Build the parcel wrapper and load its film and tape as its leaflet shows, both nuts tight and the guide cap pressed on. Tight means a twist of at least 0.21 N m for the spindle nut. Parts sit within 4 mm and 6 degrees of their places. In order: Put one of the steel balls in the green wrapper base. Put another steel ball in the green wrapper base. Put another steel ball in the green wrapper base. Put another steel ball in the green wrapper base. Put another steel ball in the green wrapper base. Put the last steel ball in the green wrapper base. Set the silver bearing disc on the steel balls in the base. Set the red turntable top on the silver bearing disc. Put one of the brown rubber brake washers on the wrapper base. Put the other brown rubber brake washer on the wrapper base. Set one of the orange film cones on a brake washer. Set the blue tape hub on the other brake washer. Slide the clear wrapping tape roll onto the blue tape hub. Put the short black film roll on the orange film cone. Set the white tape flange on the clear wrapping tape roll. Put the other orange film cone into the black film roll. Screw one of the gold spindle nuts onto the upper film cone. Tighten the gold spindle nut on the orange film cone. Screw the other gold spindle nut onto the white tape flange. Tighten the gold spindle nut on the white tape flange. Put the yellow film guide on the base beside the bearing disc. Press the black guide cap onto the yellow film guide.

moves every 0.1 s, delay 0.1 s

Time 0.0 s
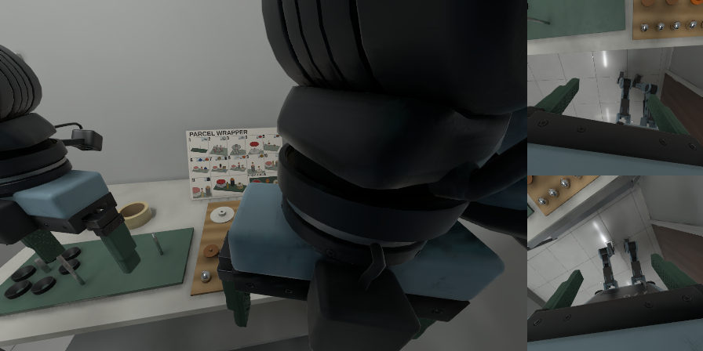C530 R514549266500600500599500486110e580530282 L445556286500600500599500486110e380496245 E508530

hold
R511501498500499500500e514497496
R529503496500497500500e536492488
R540504495500495500500e549489481
R502500500500500500500
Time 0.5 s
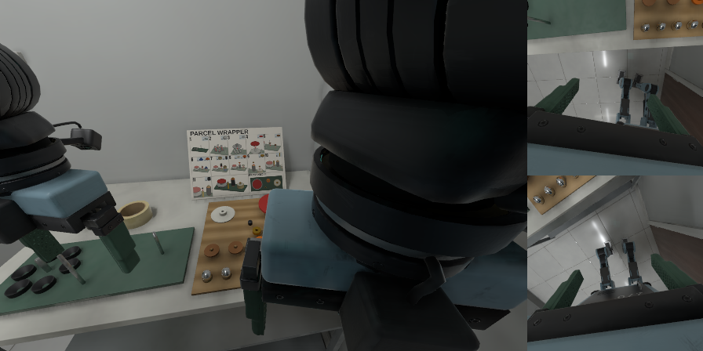C530 R518549265500600500599500488110e586528281 L445555286500600500599500486110e381496245 E508530

hold
R502501501
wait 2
R501500501
R497500500
R494501500
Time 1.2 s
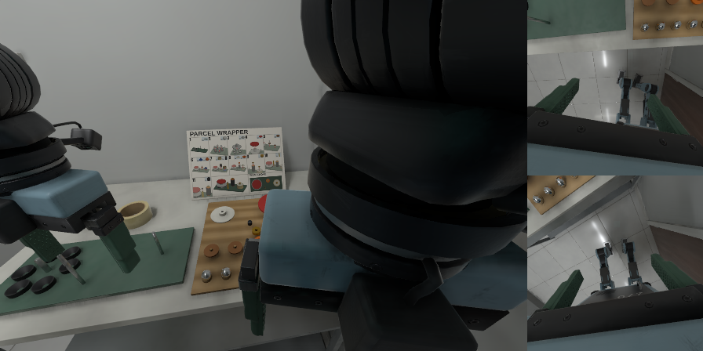C530 R517549265501600500599499488110e584528281 L445555286500600500599500486110e380496245 E508530

R492501499
R494500499
hold
hold
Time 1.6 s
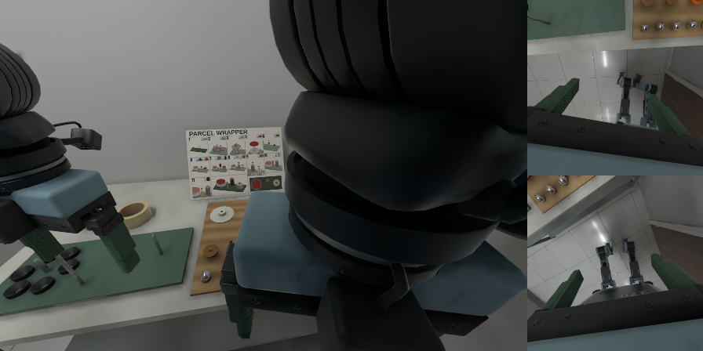C530 R515549264500600500599500488110e582528281 L445555286500600500599500486110e380496245 E508530

hold
hold
B500502502
B500507505
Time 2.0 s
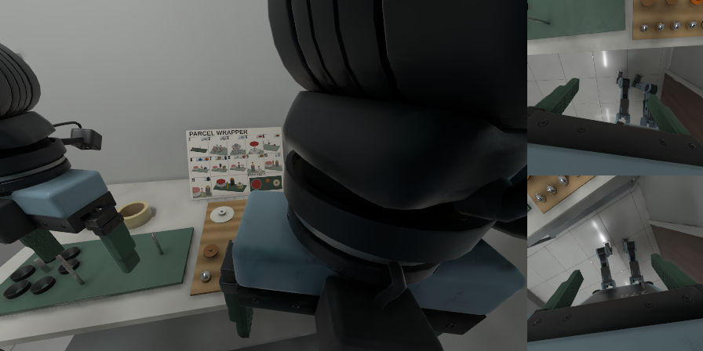C530 R514549264500600500599500488110e582528281 L445555286500600500599500486110e380496245 E508530

B499513509
L498501500 B499518513
L498501500 B498522517
B498526520
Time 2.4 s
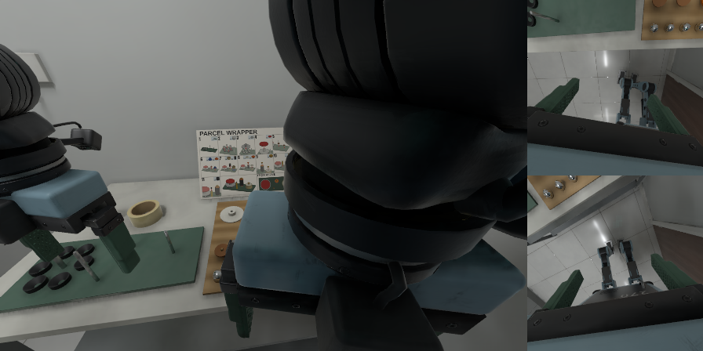C530 R515549264500600500599500488110e582528281 L445556286500600500599500486110e380496245 E508530

B498530522
B498533524
B497535525
B497536526
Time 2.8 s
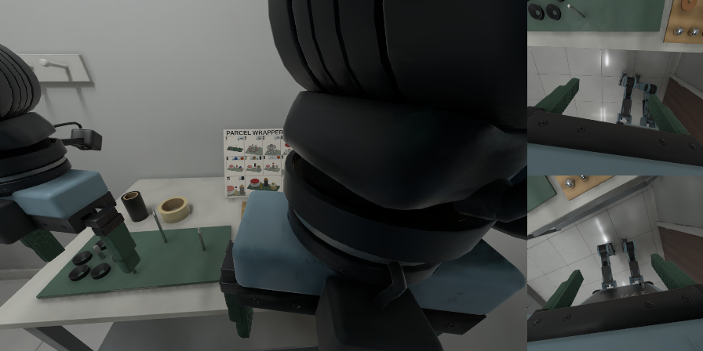C530 R515549264500600500599500488110e582528281 L445556286500600500599500486110e380496245 E508530

B497537527
B497536527
B497535526
B497533524
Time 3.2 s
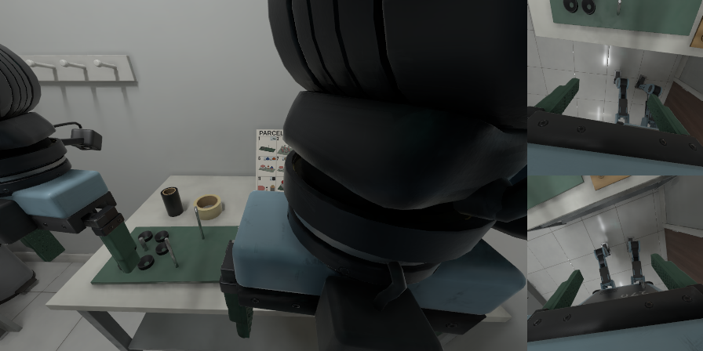C530 R515549264500600500599499488110e582528281 L445556286500600500599500486110e380496245 E508530

B498530522
B498526520
B498522517
B499518513
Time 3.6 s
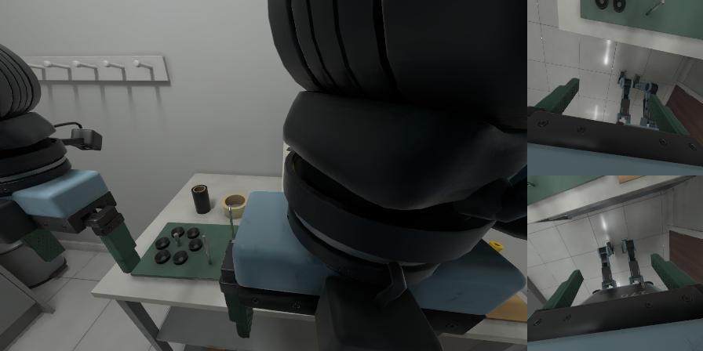C530 R515549264501600500599499488110e582528281 L445556286500600500599500486110e380496245 E508530

B499513510
B499508506
hold
hold
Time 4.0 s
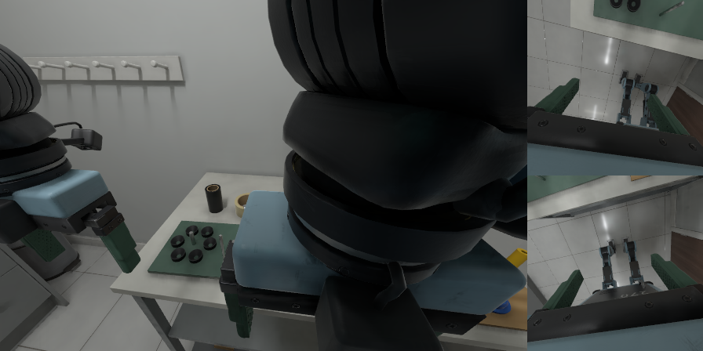C530 R515549264501600500599499488110e582528281 L445556286500600500599500486110e380496245 E508530

hold
hold
hold
hold
